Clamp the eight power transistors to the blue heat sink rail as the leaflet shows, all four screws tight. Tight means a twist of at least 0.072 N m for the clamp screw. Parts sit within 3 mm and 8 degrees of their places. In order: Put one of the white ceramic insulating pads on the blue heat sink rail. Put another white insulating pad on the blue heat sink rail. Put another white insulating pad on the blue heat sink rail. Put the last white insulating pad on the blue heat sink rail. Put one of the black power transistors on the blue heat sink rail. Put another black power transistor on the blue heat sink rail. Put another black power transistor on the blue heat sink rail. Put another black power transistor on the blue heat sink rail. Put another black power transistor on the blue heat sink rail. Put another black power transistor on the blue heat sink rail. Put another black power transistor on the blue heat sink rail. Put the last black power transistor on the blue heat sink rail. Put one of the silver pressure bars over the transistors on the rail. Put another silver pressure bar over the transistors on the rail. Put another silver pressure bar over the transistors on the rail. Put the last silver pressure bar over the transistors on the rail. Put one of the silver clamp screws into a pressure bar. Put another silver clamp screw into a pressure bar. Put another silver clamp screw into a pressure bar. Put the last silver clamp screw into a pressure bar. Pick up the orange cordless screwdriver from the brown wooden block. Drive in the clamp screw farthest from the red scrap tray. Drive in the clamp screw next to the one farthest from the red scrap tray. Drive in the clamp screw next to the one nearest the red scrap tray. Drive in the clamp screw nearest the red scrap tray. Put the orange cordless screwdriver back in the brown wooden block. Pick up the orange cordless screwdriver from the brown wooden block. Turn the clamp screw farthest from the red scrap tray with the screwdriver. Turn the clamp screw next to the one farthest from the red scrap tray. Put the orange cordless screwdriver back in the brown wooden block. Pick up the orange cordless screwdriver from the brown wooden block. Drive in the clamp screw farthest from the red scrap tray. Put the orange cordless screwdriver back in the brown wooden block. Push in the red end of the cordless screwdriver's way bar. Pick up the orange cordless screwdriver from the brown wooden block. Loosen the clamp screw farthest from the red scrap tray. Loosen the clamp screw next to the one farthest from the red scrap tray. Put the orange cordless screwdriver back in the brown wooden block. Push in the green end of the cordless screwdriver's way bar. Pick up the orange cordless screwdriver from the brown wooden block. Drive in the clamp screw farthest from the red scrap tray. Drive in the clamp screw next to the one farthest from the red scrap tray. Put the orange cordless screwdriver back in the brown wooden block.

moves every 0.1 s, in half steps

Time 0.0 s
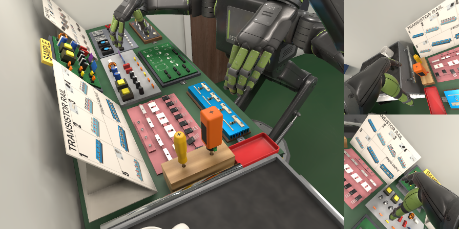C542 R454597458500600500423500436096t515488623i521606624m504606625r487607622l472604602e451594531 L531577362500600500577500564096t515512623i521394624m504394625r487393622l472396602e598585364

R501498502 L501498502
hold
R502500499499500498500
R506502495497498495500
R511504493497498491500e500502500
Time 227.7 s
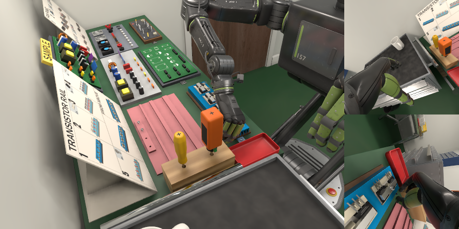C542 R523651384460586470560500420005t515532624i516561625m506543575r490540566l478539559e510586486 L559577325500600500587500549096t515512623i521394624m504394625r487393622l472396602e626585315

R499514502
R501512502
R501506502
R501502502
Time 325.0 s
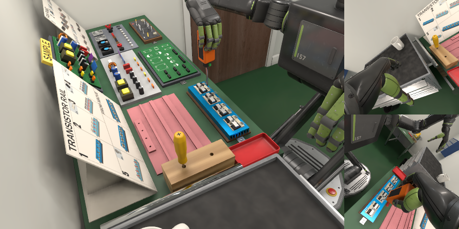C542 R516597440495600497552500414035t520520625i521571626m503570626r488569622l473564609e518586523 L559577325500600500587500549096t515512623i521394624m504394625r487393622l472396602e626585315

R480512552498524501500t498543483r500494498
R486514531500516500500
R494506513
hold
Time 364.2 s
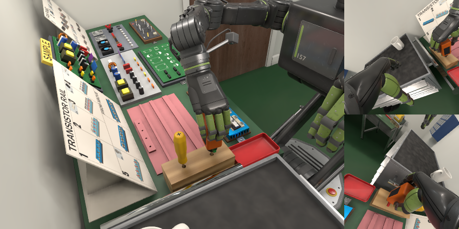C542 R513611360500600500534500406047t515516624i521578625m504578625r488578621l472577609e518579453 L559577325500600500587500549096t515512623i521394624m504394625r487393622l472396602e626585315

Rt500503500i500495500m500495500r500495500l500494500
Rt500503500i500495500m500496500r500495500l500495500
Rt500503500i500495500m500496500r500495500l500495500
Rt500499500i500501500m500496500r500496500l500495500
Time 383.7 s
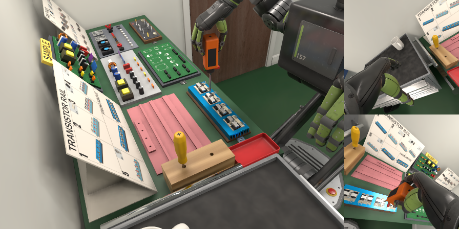C542 R518598430500600502401500485036t516521624i522571626m504571626r487566621l473567609e536544510 L559577325500600500587500549096t515512623i521394624m504394625r487393622l472396602e625585315

R502496499500534500500e513472462
R502498501500534500500
R499496502500534500500
R499498504500522500500t500541484i498477493r502493498
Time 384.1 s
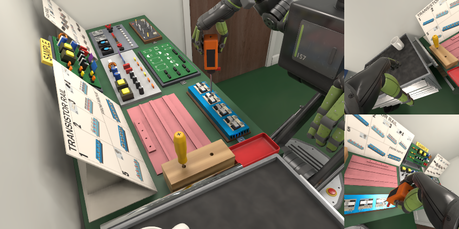C542 R518598430501600501401500512036t516521624i522571626m504571626r487566621l473567609e538539502 L559577325500600500587500549096t515512623i521394624m504394625r487393622l472396602e626585315

hold
hold
R503496503
hold
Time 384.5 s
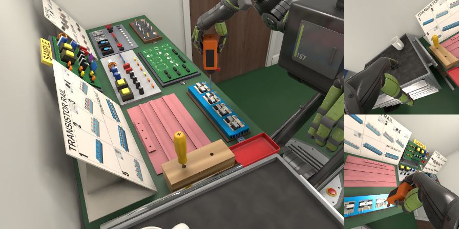C542 R518598430500600501401500515036t516521624i522571626m504571626r488567621l473567609e538539502 L559577325500600500587500549096t515512623i521394624m504394625r487393622l472396602e626585315

hold
R503500505495500503500
R503506509491500503500e490514520
R502506509e485520516
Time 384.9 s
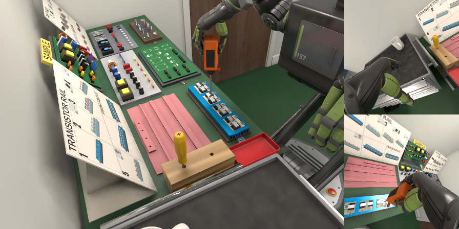C542 R518599430499600498401499515036t516521624i522571626m504571626r488567621l473567609e537540504 L559577324500600500587500549096t515512623i521394624m504394625r487393622l472396602e626585315

R500504506498500501500e486516506
hold
hold
hold
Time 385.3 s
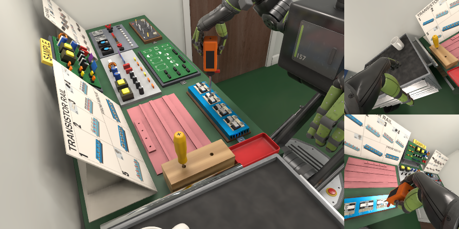C542 R518600431498600497401499515036t516521624i522571626m504571626r488567621l473567609e536542504 L559577325500600500587500549096t515512623i521394624m504394625r487393622l472396602e625585315

hold
R501496498
hold
R501498498
hold
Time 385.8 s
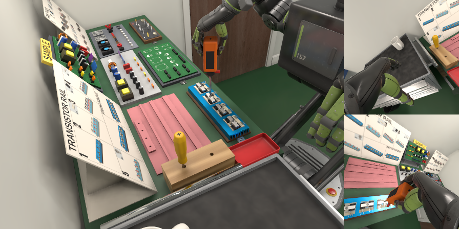C542 R518600430498600497401499515036t516521624i522571626m504571626r488567621l473567609e535542504 L559577325500600500587500549096t515512623i521394624m504394625r487393622l472396602e625585315

hold
hold
R501498502
R501500502
R501502502
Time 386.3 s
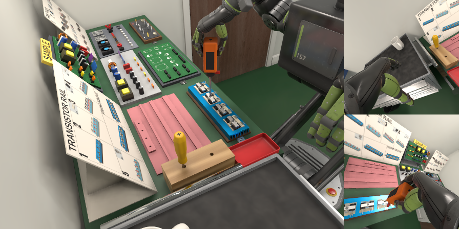C542 R518601430498600497401499515036t516521624i522571626m504571626r488567621l473567609e535542503 L559577325500600500587500549096t515512623i521394624m504394625r487393622l472396602e625585315

R501504502
R501504502
R503506503
hold
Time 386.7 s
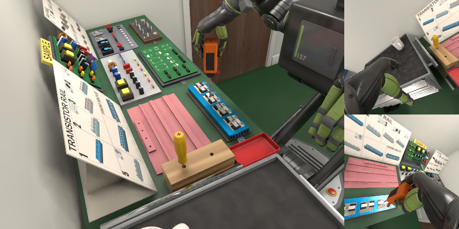C542 R518602430498600497401498515036t516521624i522571625m504571625r488567621l473567609e535542503 L559577325500600500587500549096t515512623i521394624m504394625r487393622l472396602e625585315

R501508502
R499508504
hold
hold
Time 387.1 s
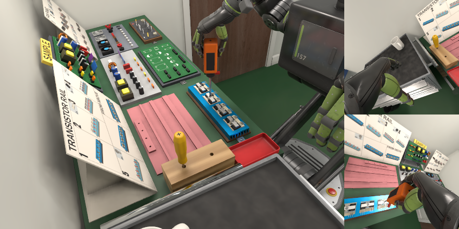C542 R518602430498600497401498515036t513520624i522571625m504572626r488568621l473567609e535543503 L559577325500600500587500549096t515512623i521394624m504394625r487393622l472396602e625585315

hold
hold
R501508504
Rt508541484i498480494m500486495r501491497
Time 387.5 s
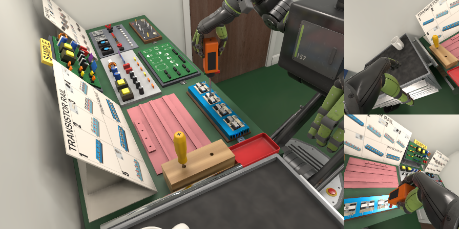C542 R518602430498600497401498514035t505520623i522568625m505573626r488571622l473567609e535543504 L559577325500600500587500549096t515512623i521394624m504394625r487393622l472396602e625585315

hold
R503506505501492498500t518541485i498484495m498484495
R502506507501478498500t523541485r501491497
R502504507501470498500t526542485m498483494
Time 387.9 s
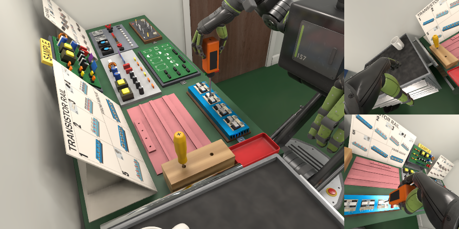C542 R518602430498600496400498501035t502521623i522567625m505574626r488569621l473567609e534545507 L559577325500600500587500549096t515512623i521394624m504394625r487393622l472396602e625585315

R503504505501466498500t525542484
R503504503501464498500
R501504502500464500500t521543483i497481494e494524534
R501504502500466500500
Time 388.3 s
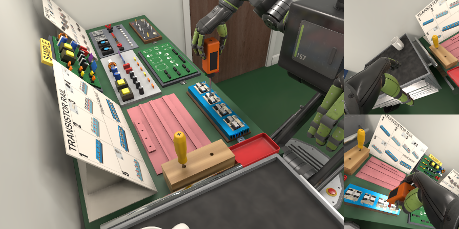C542 R519602430499600496404498472036t515521624i522571626m505573625r488565620l473567609e532550515 L559576325500600500587500549096t515512623i521394624m504394625r487393622l472396602e625585315

R501504502500466500500
R501504502500464500500t511541483i498477493m499485495r501496499
R501504502501464498500
R504504501501464498500t505539484i499474492
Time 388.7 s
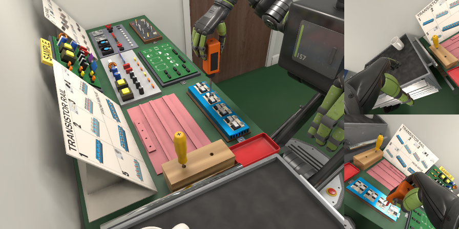C542 R519602430501600496415499447034t524523624i520573626m503571625r488561619l473567609e530557522 L559577325500600500587500549096t515512623i521394624m504394625r487393622l472396602e626585315

R504504501502464501500
R504504501502462501500t498538485i500472491m501487496r501500501e497524522
R505504504501462498500
R505504504501472498500t494537485
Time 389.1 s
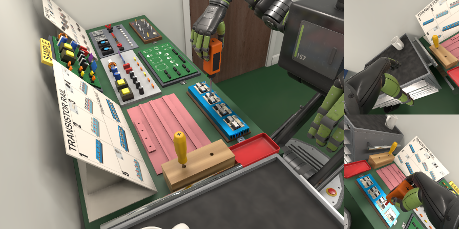C542 R519602430501600496434498425033t527523624i519573626m503570624r488558619l473567609e529564527 L559577325500600500587500549096t515512623i521394624m504394625r487393622l472396602e625585315

R503504503t493537485i501472491r500504502
Rt492537485
Rt491538485r500505502
hold
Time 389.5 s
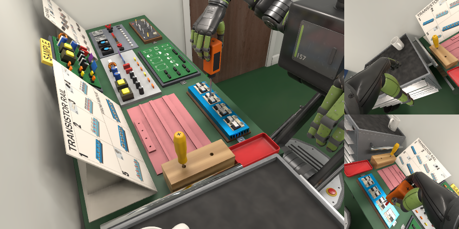C542 R519602430501600496434498424034t526523624i520574626m503570625r488559619l473567609e529564527 L559577325500600500587500549096t515512623i521394624m504394625r487393622l472396602e625585315

R501504502501488498500t490538485
R501504502501472498500
R501506502501462498500t488538485r501505502
R503506503502458499500
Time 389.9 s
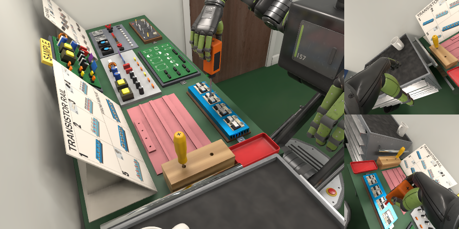C542 R519602431502600496450498414032t528525624i519575626m503570625r488557619l473567609e529567529 L559576325500600500587500549096t515512623i521394624m504394625r487393622l472396602e625585315

R503506503502456499500t484537485i501470491r501508502
R504506501501456498500t482536484i501469490e494518505
R506506502501456498500
R506506502502454499500
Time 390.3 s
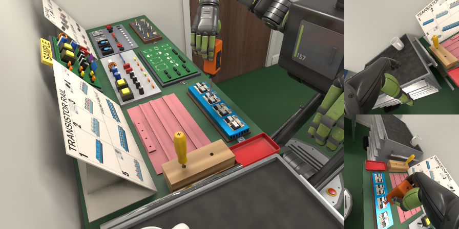C542 R519602431503600497479498402032t529525624i518575626m503570625r488557619l473567609e527571529 L559577325500600500587500549096t515512623i521394624m504394625r487393622l472396602e625585315

R504506501502454499500
R503506503502454499500t481536484i502468490m502487495
R503504503502464501500
hold
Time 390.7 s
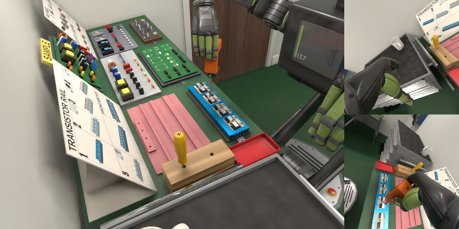C542 R519602431503600498499498400033t528525624i519575626m503570625r488558619l473567609e525573528 L559577325500600500587500549096t515512623i521394624m504394625r487393622l472396602e625585315

R504506501502490499500
Ri501470491r501505502
hold
hold
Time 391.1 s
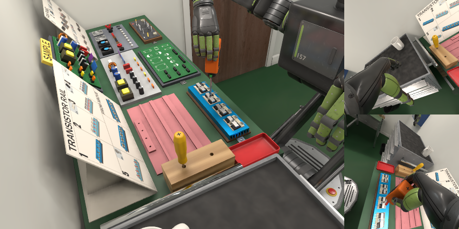C542 R519602431504600498500498400034t525524624i521575626m504570625r488560619l473567609e525573528 L559577325500600500587500549096t515512623i521394624m504394625r487393622l472396602e625585315

hold
R501506502
R501506502500486500500
R499506502500472500500t486538483i500472491r501501501
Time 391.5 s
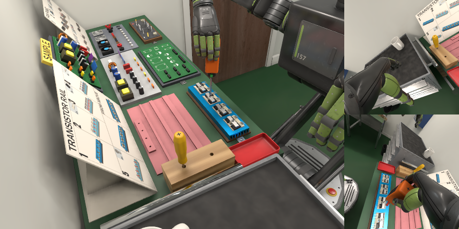C542 R520602431503600498506498400035t518522624i522573626m504572625r488563620l473567609e525574528 L560576325500600500587500549096t515512623i521394624m504394625r487393622l472396602e625585315

R499506502502460499500e487502481
R499506502502456499500t490539484i498475492r501498500
R499506502502456501500
R499506502500456500500
